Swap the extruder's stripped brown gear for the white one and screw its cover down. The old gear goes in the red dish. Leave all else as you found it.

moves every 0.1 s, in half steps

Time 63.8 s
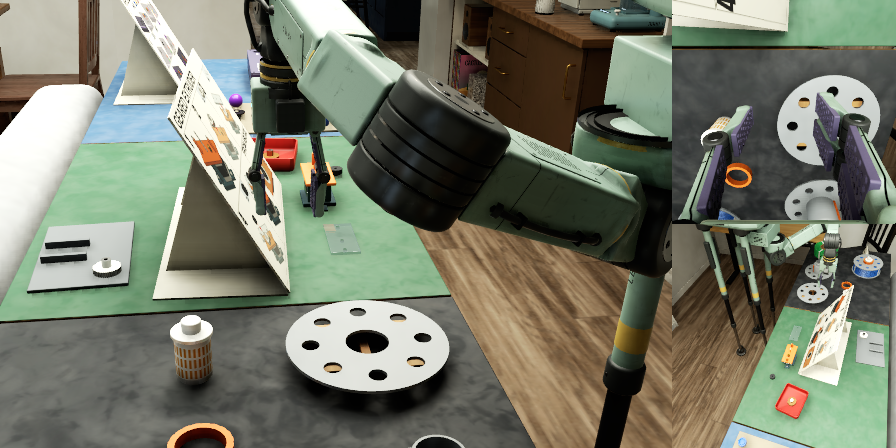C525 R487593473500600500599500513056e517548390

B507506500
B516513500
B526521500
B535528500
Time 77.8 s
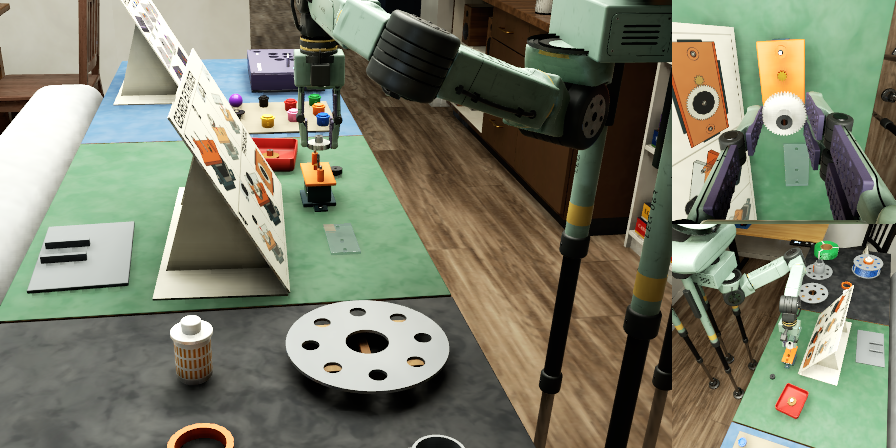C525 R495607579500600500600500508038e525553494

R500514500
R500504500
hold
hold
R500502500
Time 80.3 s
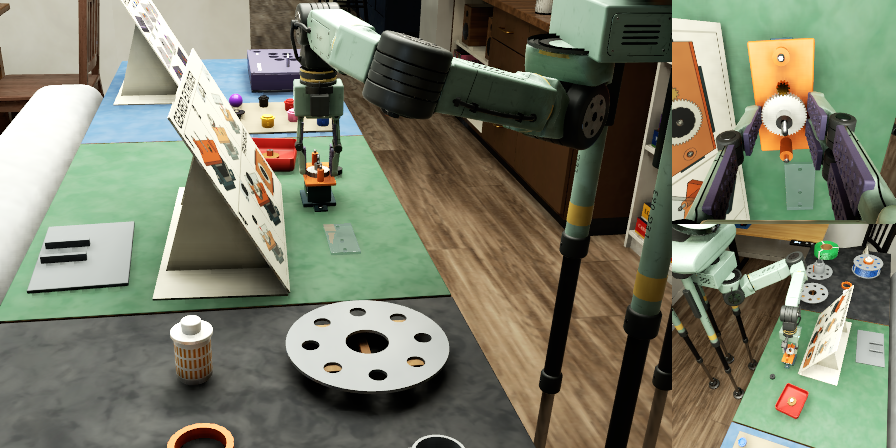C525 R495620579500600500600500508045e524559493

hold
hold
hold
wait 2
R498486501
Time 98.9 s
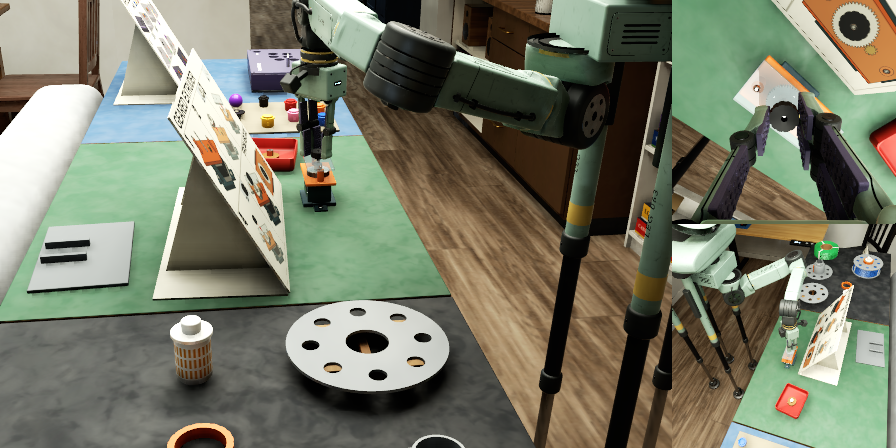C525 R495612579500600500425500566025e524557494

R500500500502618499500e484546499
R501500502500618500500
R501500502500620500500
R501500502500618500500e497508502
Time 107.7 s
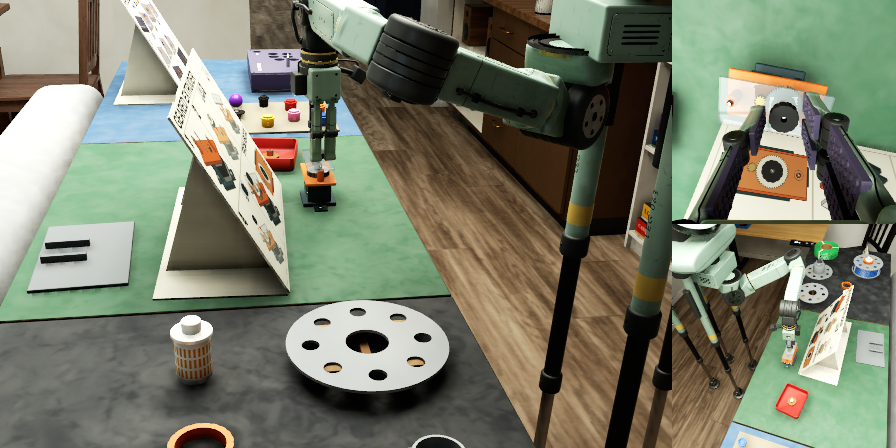C525 R495612579500600500541500409034e525554494

R499500498500380500500e502500499
R500500500500380500500e499506498
R500498500500380500500
R500500500500380500500e500500500
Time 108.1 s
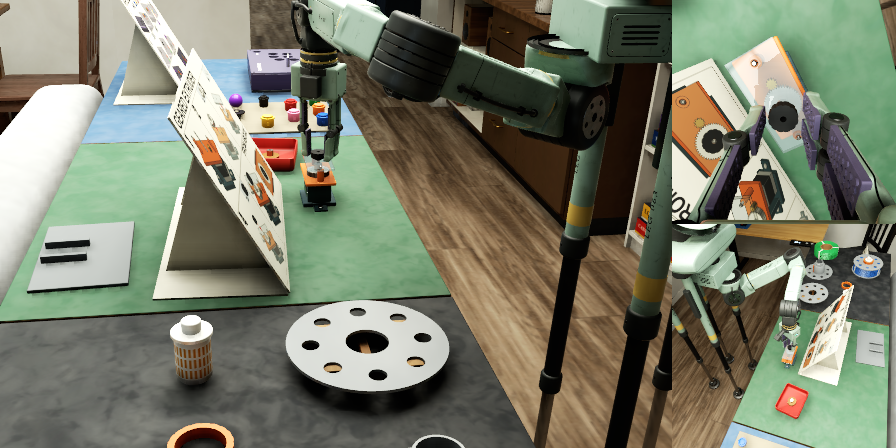C525 R495612579500600500593500464034e525553494

R500500500500380500500e498508497
R500502500500382500500e496510498
R500500500498378501500e503490500
R500500500500378500500e502498499
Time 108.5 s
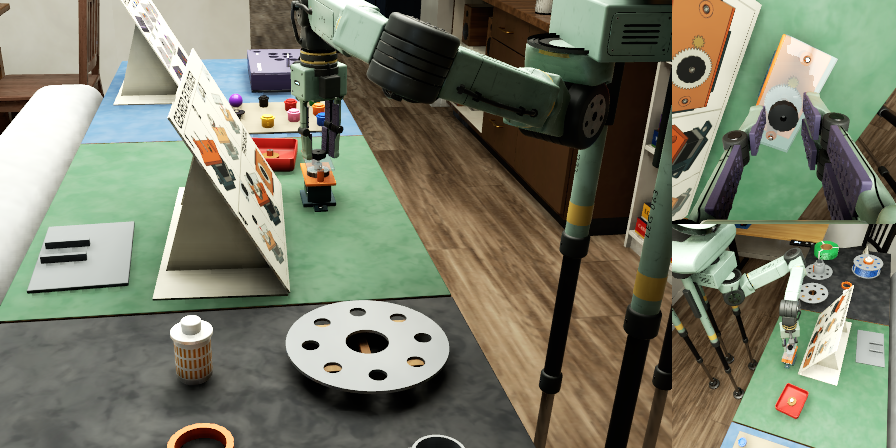C525 R495612579500600500580500560034e525554494

R500500500500382500500e500504497
R499500498500382500500e497508500
R500500500498382501500e502490503
R500500500500380500500e502498499
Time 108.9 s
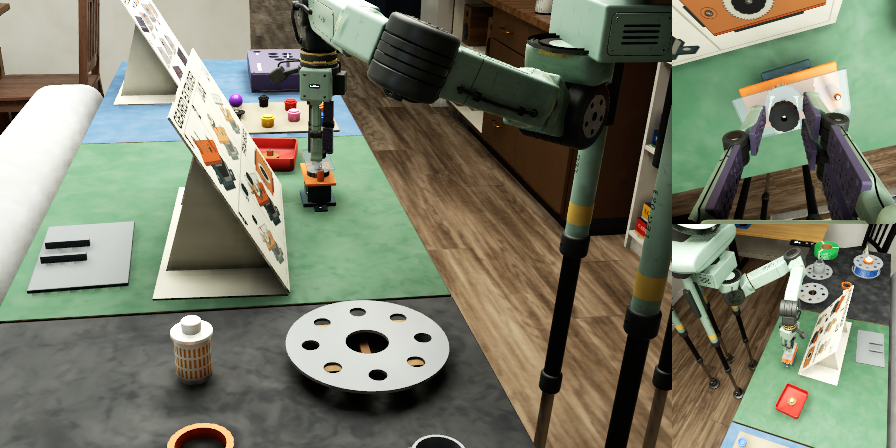C525 R495612579500600500516500599034e525554494

R500500500500380500500e498504501
R500500500500380500500e497508500
R500500500500382500500e500500500
R500500500500378500500e498502501
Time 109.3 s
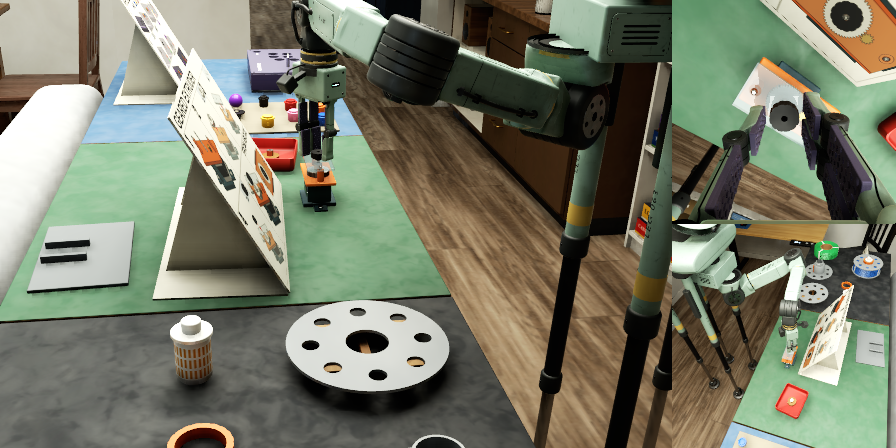C525 R495612579500600500433500574034e525554494

R500500500500380500500
R501500502500380500500e514466505
R500498500500410500500
R500500500500458500500
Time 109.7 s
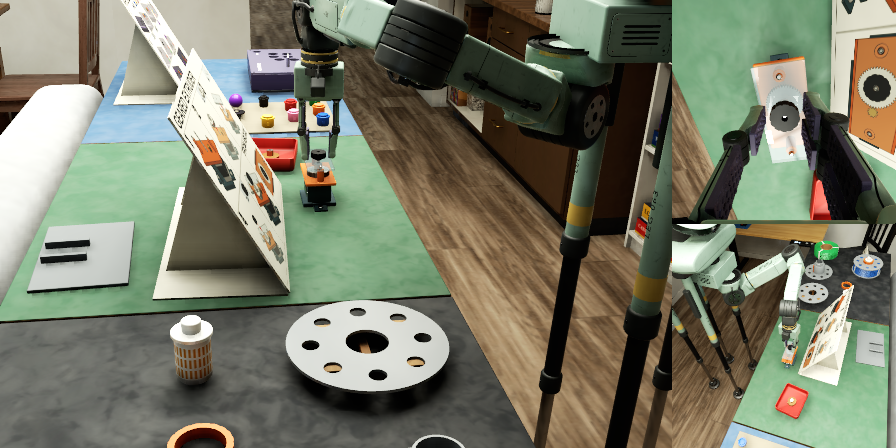C525 R495612579500600500400500499034e527549494

R500500500500490500500
hold
R500500500500500500484
R500500500500504500500
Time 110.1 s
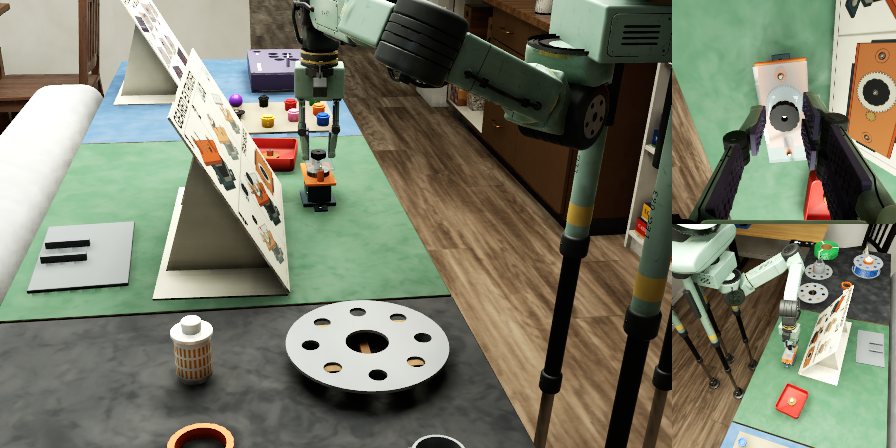C525 R495612579500600500400500498031e527549495

R500500500500508500500
R500500500500538500500
R500500500500582500500
R500500500500608500500e481548494
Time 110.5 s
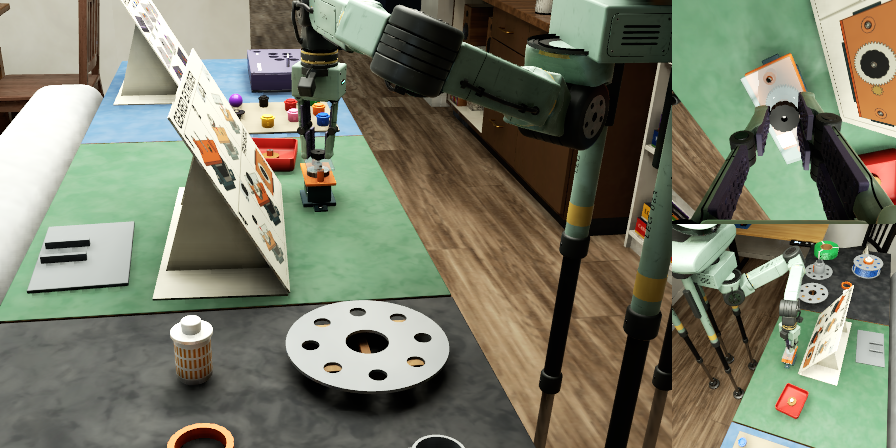C525 R495612579500600500408500538025e526552494

R500500500500618500492
R500500500500618500500
R500500500500618500500
R500500500499620498500
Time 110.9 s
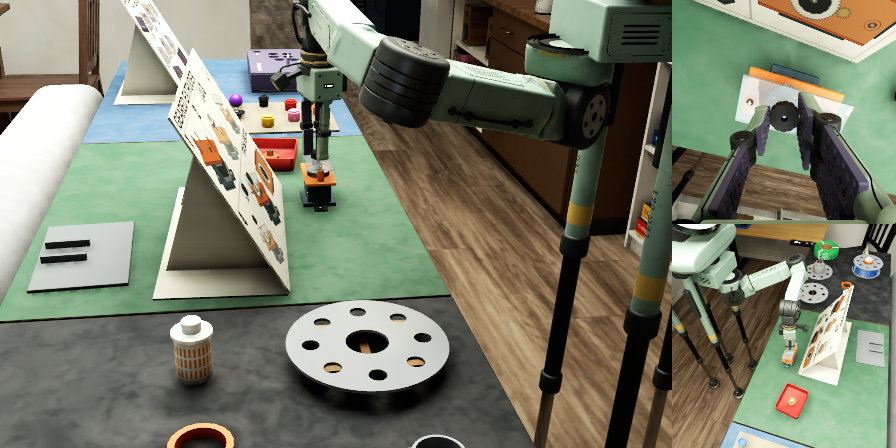C525 R495612579500600500471500596025e523561493

R500500500499620498500
R500500500500620500500e496512501
R502500499500618500500
R503500500500616500500e500500500
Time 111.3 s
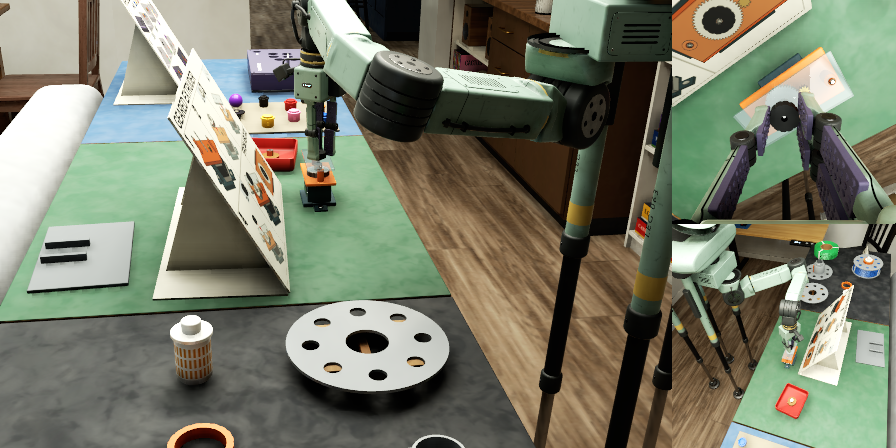C525 R495612579500600500546500589025e521566494

R501500502500618500500e501496502
R501500502500620500500e500498503
R502500499500620500500e501496502
R503500500500620500500
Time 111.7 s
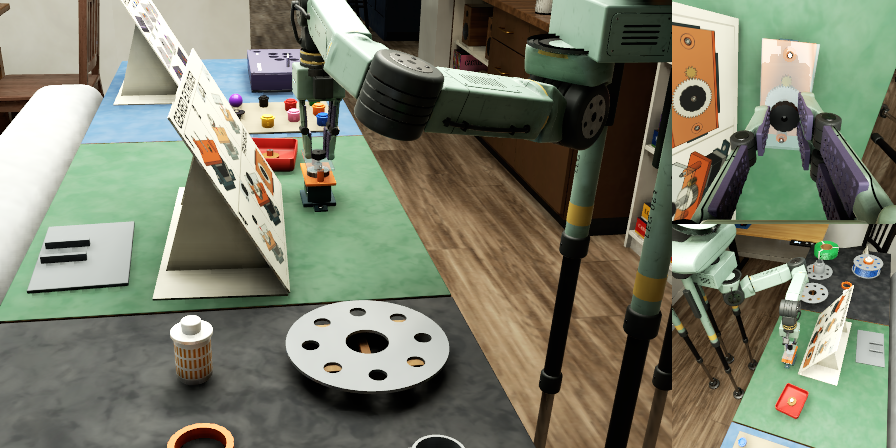C525 R495612579500600500600500510025e521565494

R503500500500620500500e502496499
R503500500500620500500e501494502
R502500499500620500500e502498499
R502500499500620500500e502498499
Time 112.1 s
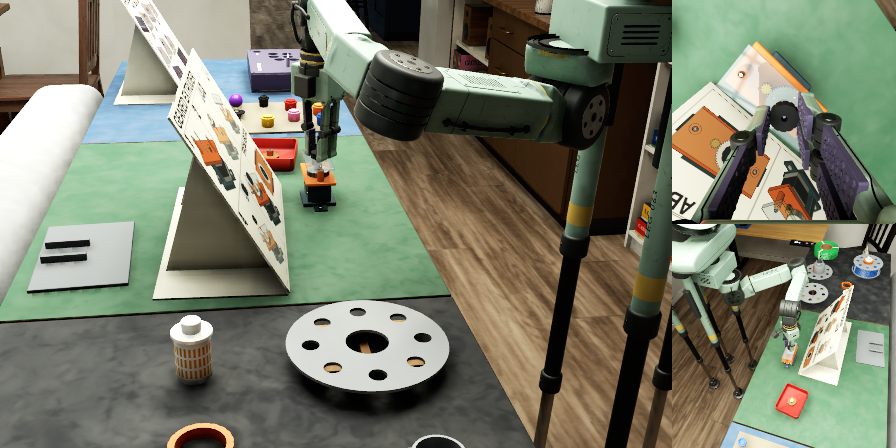C525 R495612579500600500570500429025e521566494

R502500499500618500500
R502500499500618500500e500500500
R500500500500618500500e500496503
R500500500500618500500e500502497
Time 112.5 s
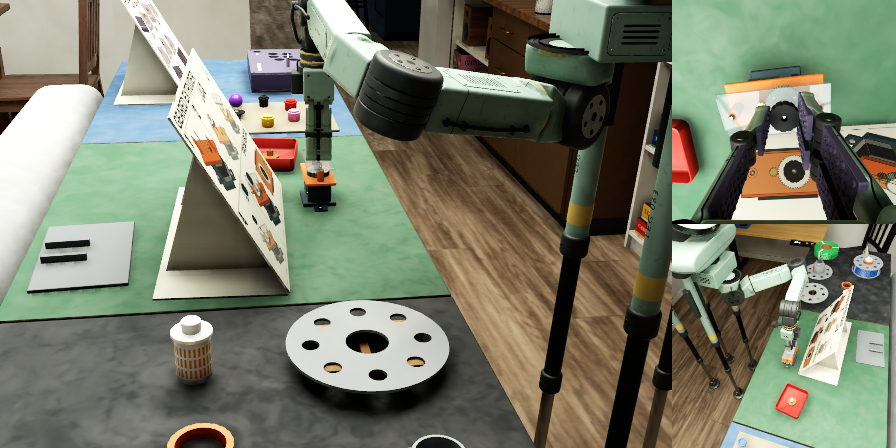C525 R495612579500600500491500400025e521566494

R500500500500620500500e502496499
R500500500500620500500
R500500500500618500515
R500500500500558500509
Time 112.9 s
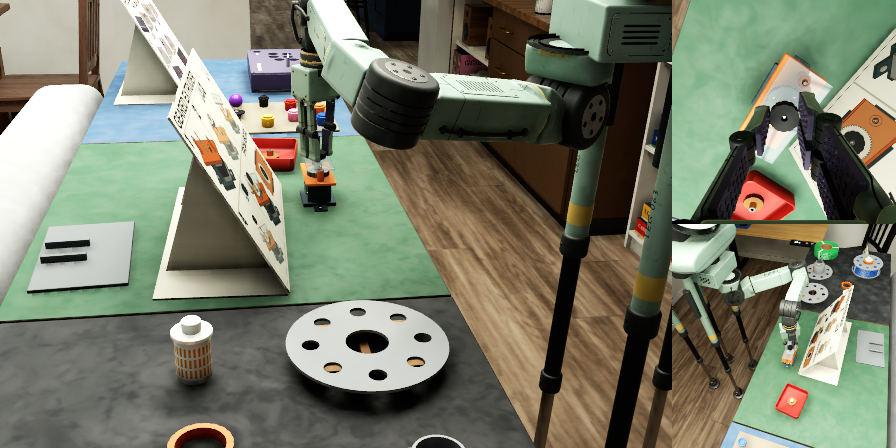C525 R495612579500600500420500440028e520568494

R500500500500462500500
R500500500500400500500
R500500500500380500500
R500500500500378500500e516456495
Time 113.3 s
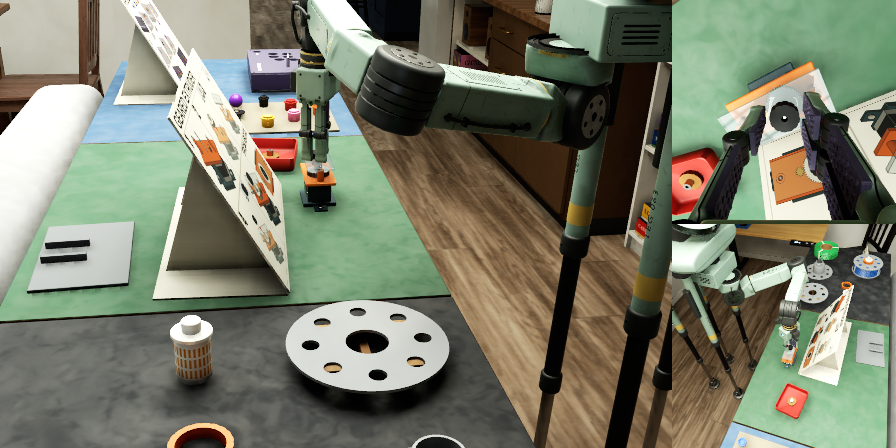C525 R495612579500600500477500403034e521564494

R500498500500380500500
R502498499500378500500
R500500500500380500500
R500502500500382500500e506488498
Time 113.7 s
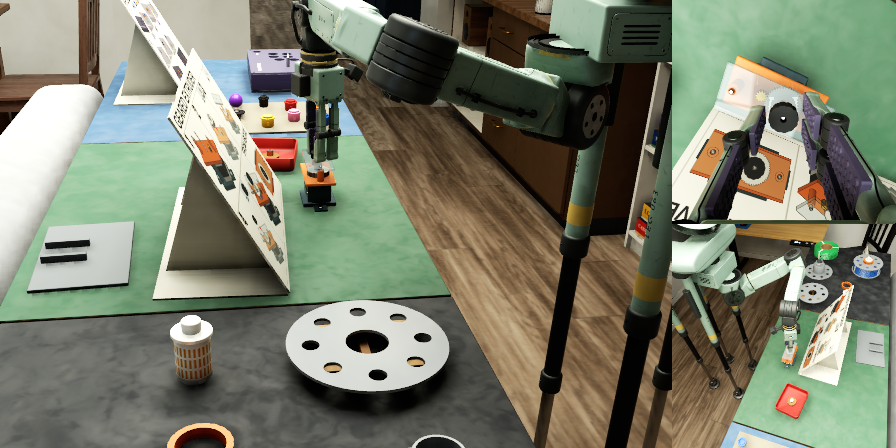C525 R495612579500600500562499421034e525554494

R500500500501382502500e503498498
R500500500500380500500e499506496
R499498498500378500500e502498499
R500500500500378500500e499504498
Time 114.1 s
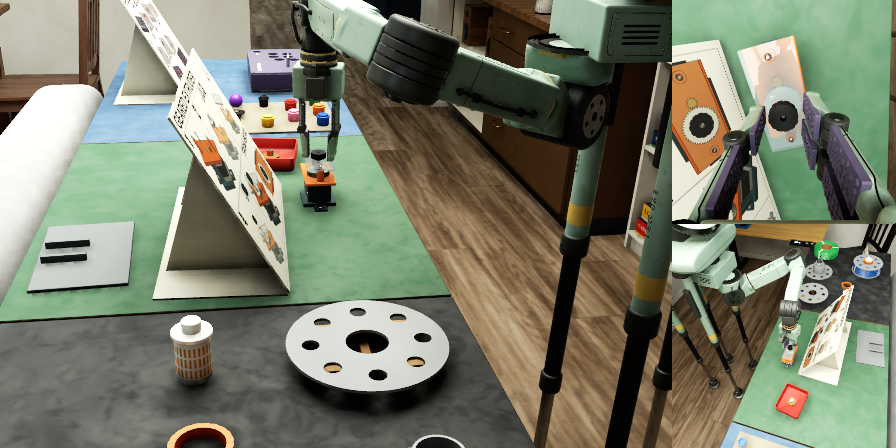C525 R495612579500600500600500499034e525554494

R500500500500382500500
R500500500500382500500e500500500
R499500498500382500500e499506498
R500502500500380500500e496512498
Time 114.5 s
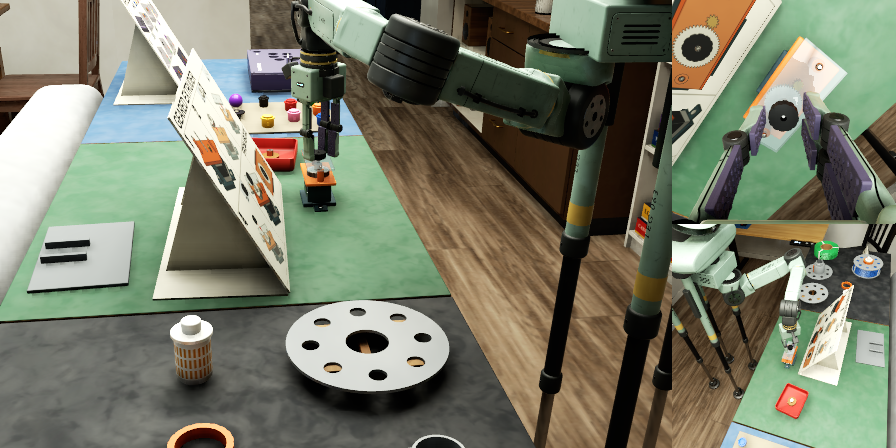C525 R495612579500600500564500577034e525554494

R500500500500380500500
R500500500500382500500e501498502
R500498500500380500500e501496502
R500500500500382500500e497506500
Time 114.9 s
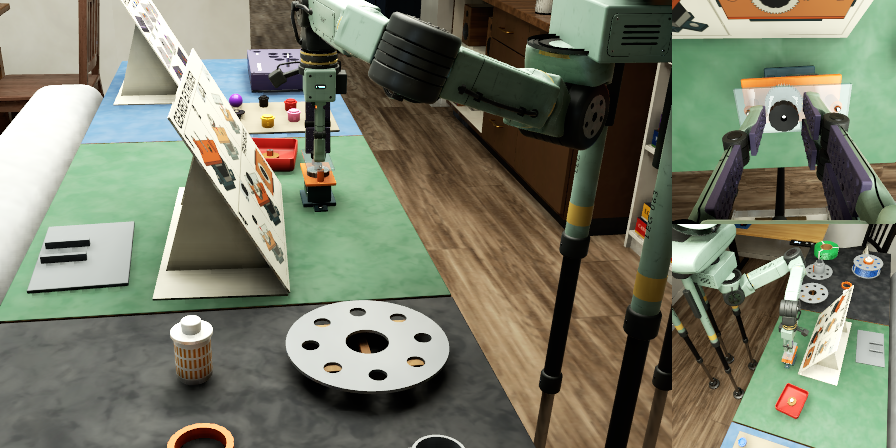C525 R495612579500600500481500598034e526554494

R500500500499378498500e498502501
R500500500500380500500e496510501
R500500500500380500500
R500500500500378500500e511470505
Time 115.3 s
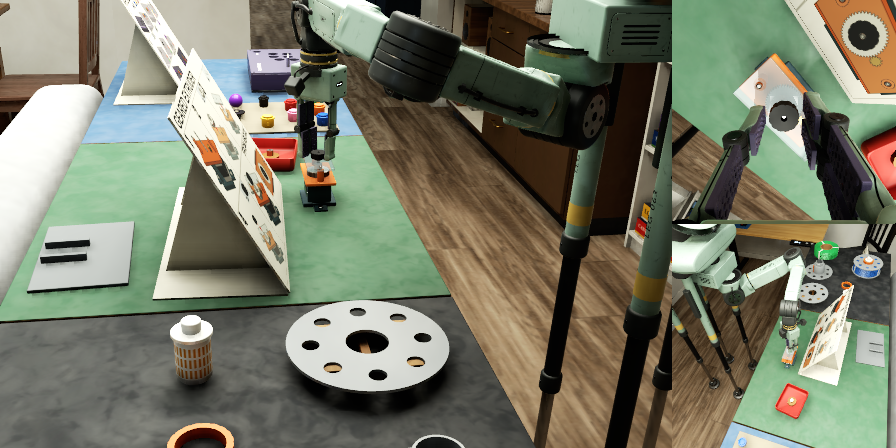C525 R495612579500600500417500556034e526553494

R500500500500382500500e505484504
R500500500500412500500e499504498
R500500500500458500500
hold
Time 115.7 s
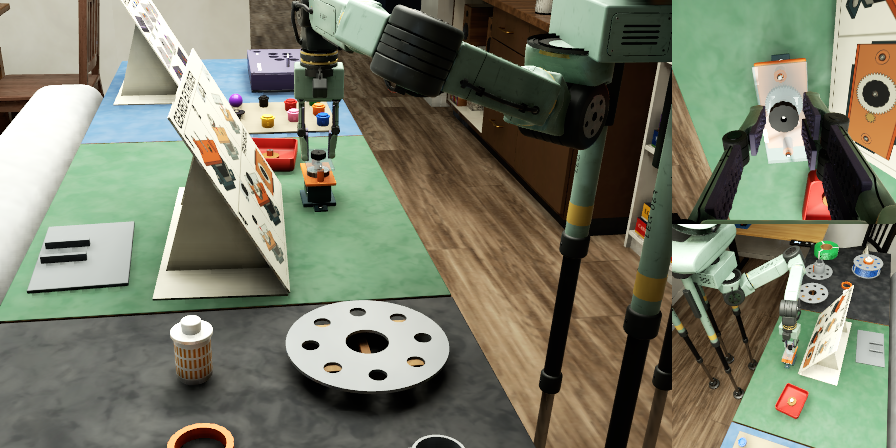C525 R495612579500600500400500497034e526552494

hold
R500500500500502500484
R500500500500504500500
R500500500500514500500
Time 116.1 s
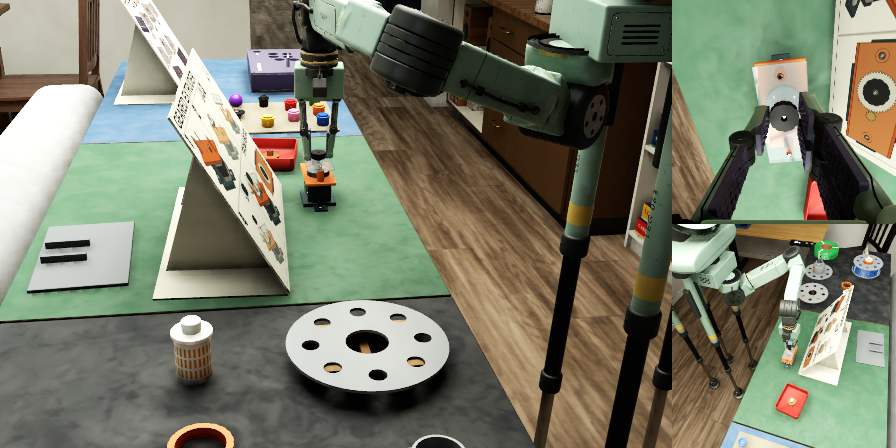C525 R495612579500600500400500498026e526552494

R500500500500554500500
R500500500500596500500
R500500500500618500492e482548498
R500500500500618500500
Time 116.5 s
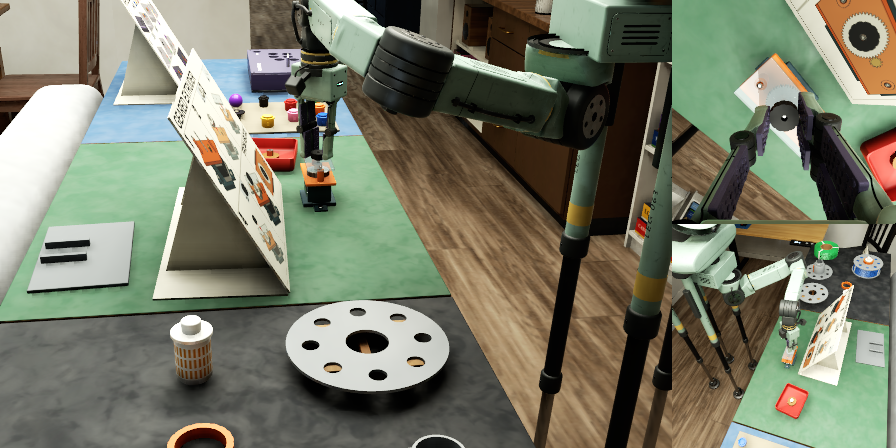C525 R495612579500600500416500555025e524558493

R500500500500618500500
R500500500500618500500
R500500500500618500500e491526501
R500500500500620500500e497510500
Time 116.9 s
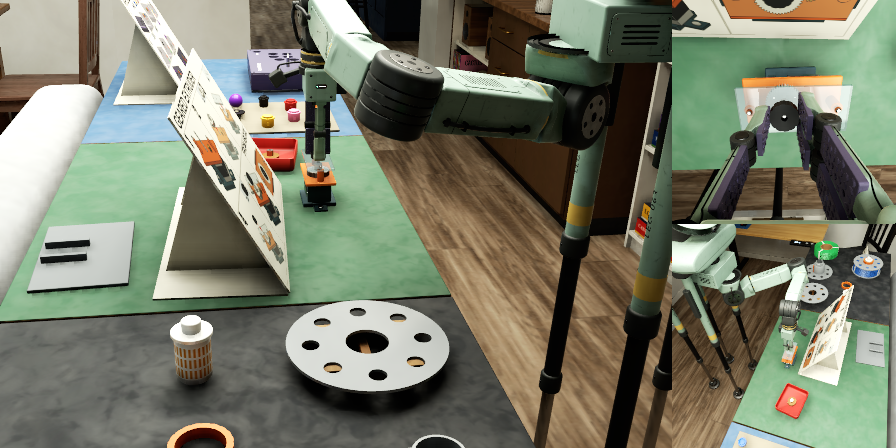C525 R495612579500600500501500600025e521566494

R500502500500618500500e498504501
R500502500500618500500e503492500
R500500500500618500500
R501500502500618500500e498500504
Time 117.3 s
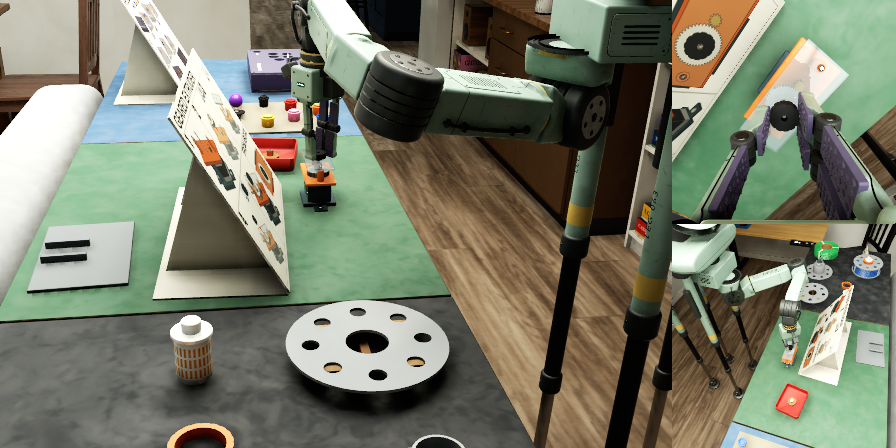C525 R495612579500600500578500563025e521566493

R501500502500620500500e500498500
R501500502500622500500e498502501
R501500502500622500500e501494502
R501500502500618500500
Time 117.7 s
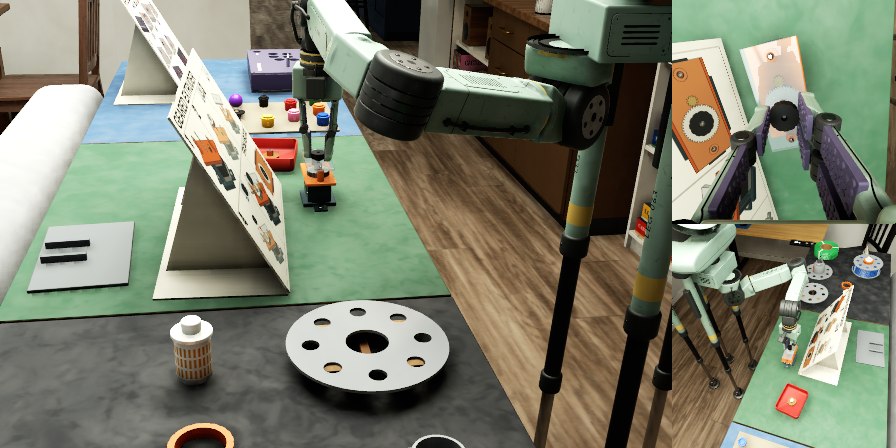C525 R495612579500600500598500478025e521565494

R501500502500620500500e500498500
R500500500500618500500e500496503
R502500499500622500500e502496499
R502500499500620500500e502498499
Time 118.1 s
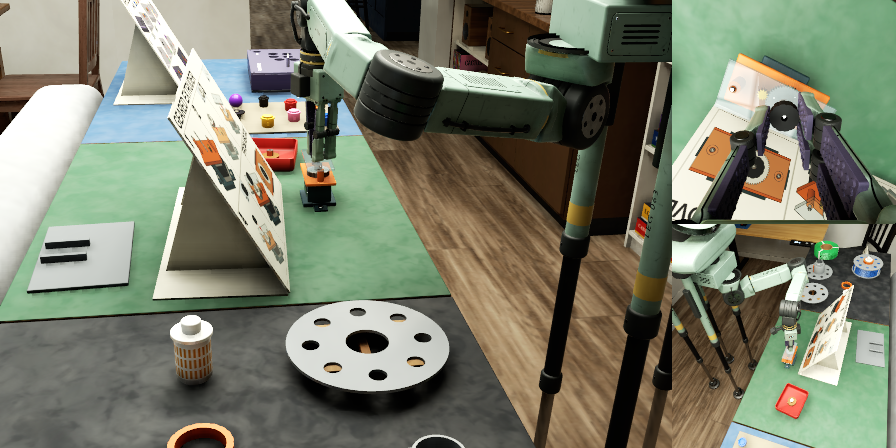C525 R495612579500600500545500411025e521566494

R502500499500618500500
R502500499500620500500e502498499
R502500499500620500500e502496499
R502500499500622500500
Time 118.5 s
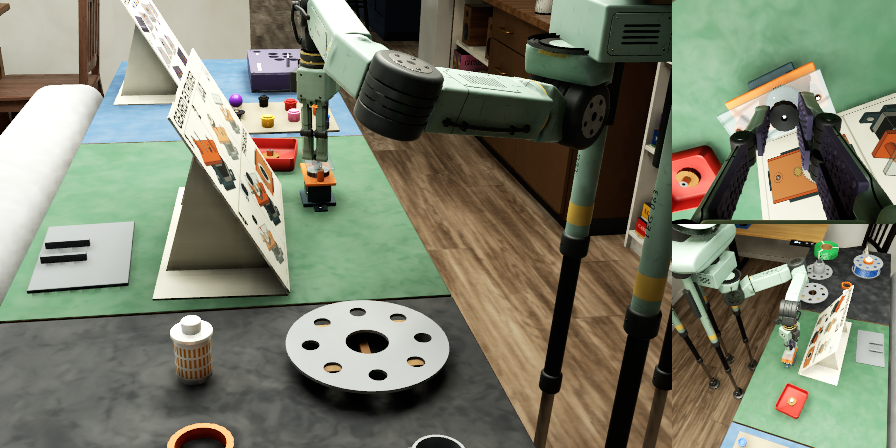C525 R495612579500600500469500405025e521566494

R500500500500618500500
R500500500500602500515
R500500500500520500509
R500500500500430500500
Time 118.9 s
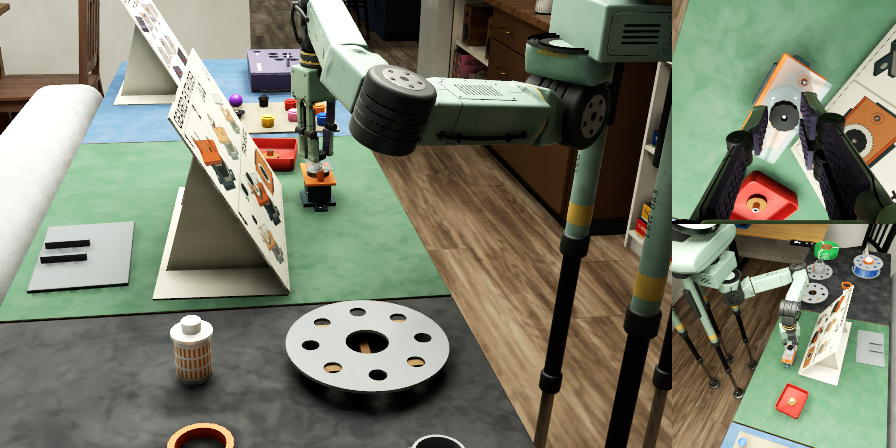C525 R495612579500600500427500431033e519571494

R500500500500388500500
R500500500500382500500
R500500500500382500500
R500500500500378500500e518452497
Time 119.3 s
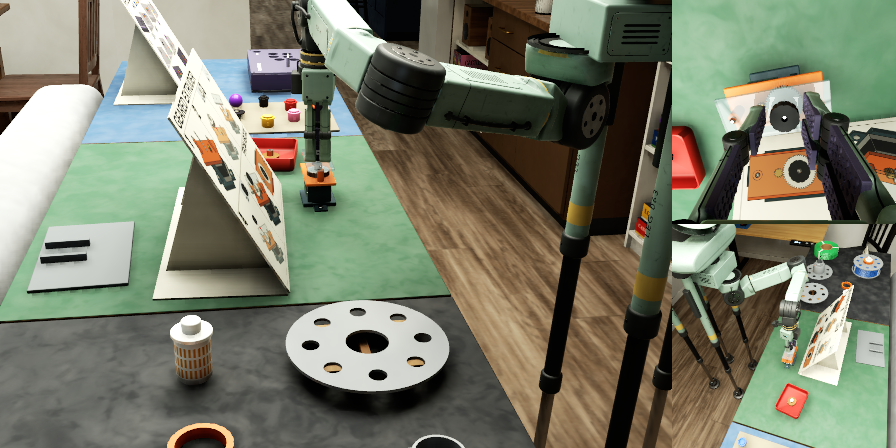C525 R495613579500600500495500400034e522563494

R502500499500378500500
R500500500500382500500
R500500500500382500500e510476500
R500498500500380500500e503494500
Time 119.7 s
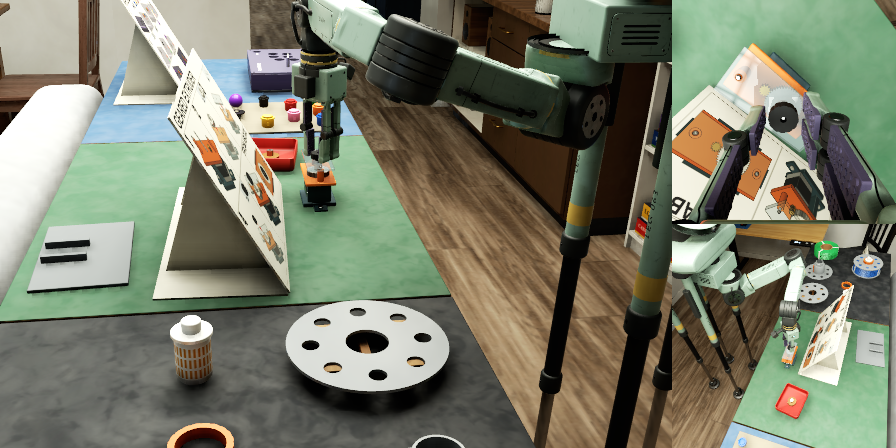C525 R495613579500600499575499434034e525555494

R499500498501382502500e502502496
R500500500501382502500e502500496
R500500500500382500500e500500500
R500500500500380500500e500500500
